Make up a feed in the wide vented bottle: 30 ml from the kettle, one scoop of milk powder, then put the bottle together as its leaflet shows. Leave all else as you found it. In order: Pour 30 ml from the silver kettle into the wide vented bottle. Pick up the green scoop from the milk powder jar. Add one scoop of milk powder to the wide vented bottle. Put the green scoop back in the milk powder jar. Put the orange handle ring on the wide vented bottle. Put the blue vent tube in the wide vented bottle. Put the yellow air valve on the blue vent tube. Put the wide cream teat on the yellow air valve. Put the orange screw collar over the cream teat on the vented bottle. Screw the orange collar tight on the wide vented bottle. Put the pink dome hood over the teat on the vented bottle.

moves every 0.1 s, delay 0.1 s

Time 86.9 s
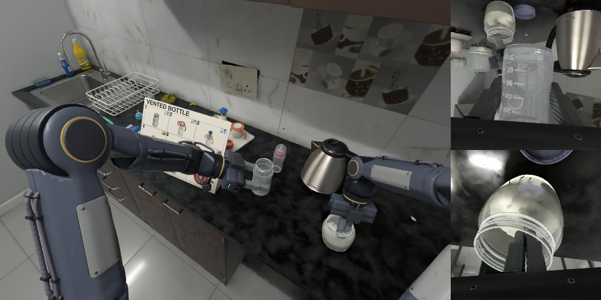C543 R588662326489593464596500472002e597558285 L529624351593537499501500600056e444547306 E507543

hold
hold
hold
hold
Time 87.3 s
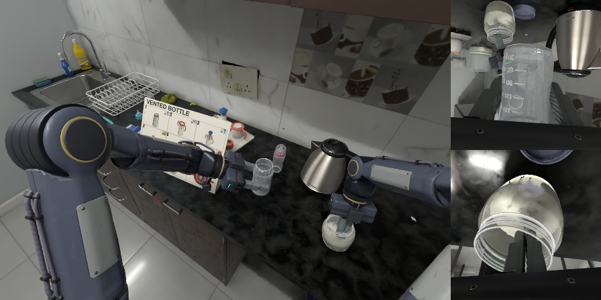C543 R588662326489593464596500472002e597558285 L529624351593537499501500600056e444547306 E507543

hold
R500501499
R500503499
R500505499
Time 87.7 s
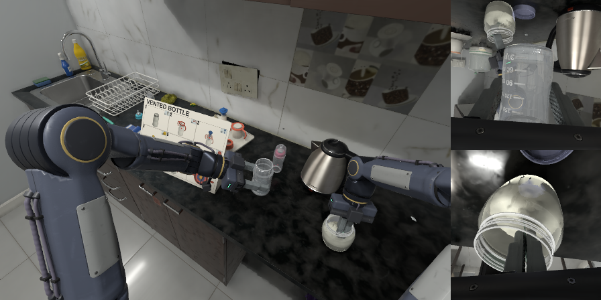C543 R589662326489593464596500472002e598558286 L529624352593537499501500600056e444547306 E507543

R499506499
R499506499
R499506500
R499506500
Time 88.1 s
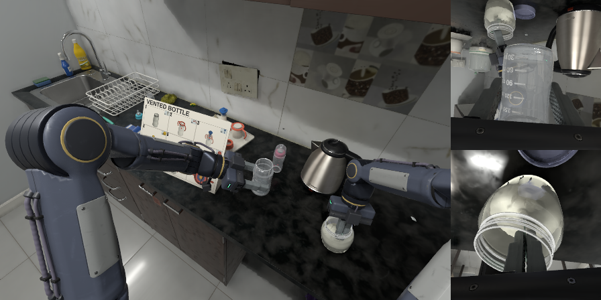C543 R588665325489593464596500472002e598560287 L529624351593537499501500600056e444547306 E507543

R499506499
R500504499
R500503499
hold
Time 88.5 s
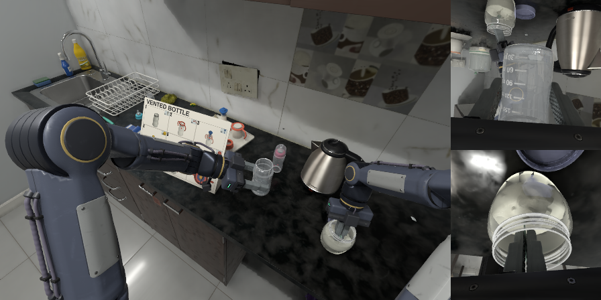C543 R589668326489593464596500472002e599561288 L529624351593537499501500600056e444547306 E507543

R499501499
hold
hold
hold
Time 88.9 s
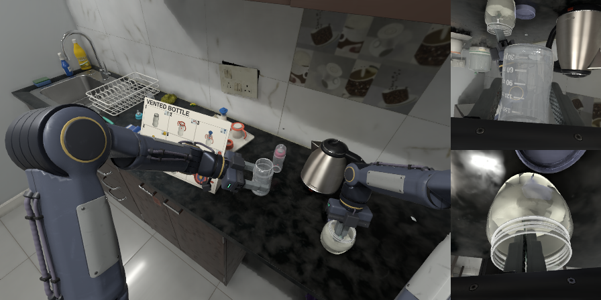C543 R589668326489593464596500472002e599561288 L529624352593537499501500600056e444547306 E507543

hold
hold
hold
hold
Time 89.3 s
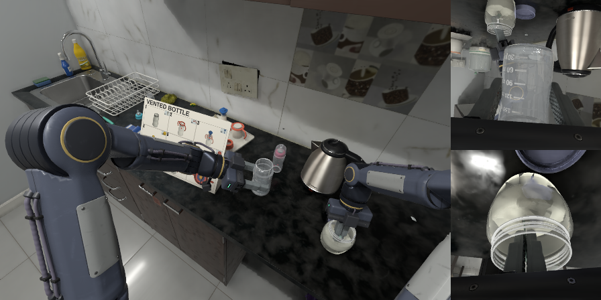C543 R589668326489593464596500472002e599561288 L529624352593537499501500600056e444547306 E507543

hold
hold
hold
hold
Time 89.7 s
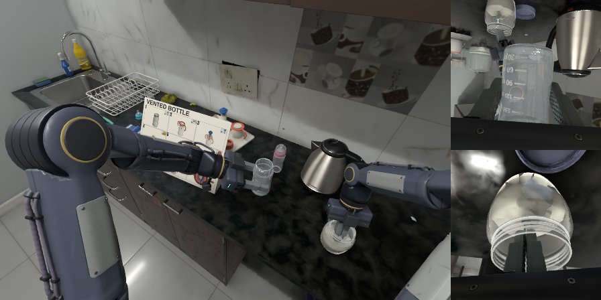C543 R589668326489593464596500472002e599561288 L529624352593537499501500600056e444547306 E507543

hold
hold
hold
hold
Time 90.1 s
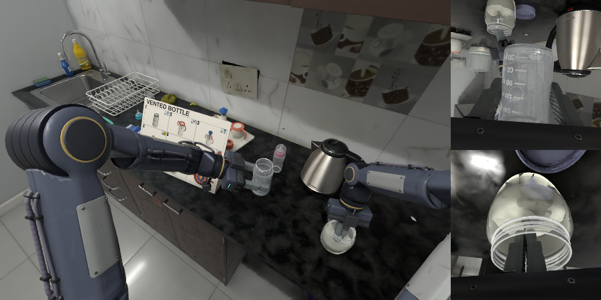C543 R589668326489593464596500472002e599561288 L529624352593537499501500600056e444547306 E507543

hold
hold
hold
hold
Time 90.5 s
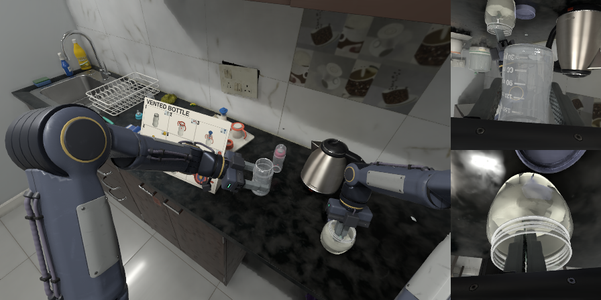C543 R589668326489593464596500472002e599561288 L529624352593537499501500600056e444547306 E507543

hold
hold
hold
hold
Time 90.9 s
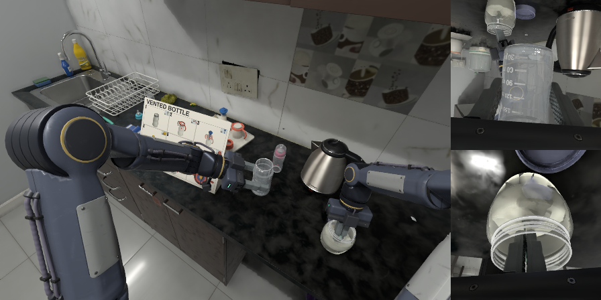C543 R589668326489593464596500472002e599561288 L529624352593537499501500600056e444547306 E507543

hold
hold
hold
hold
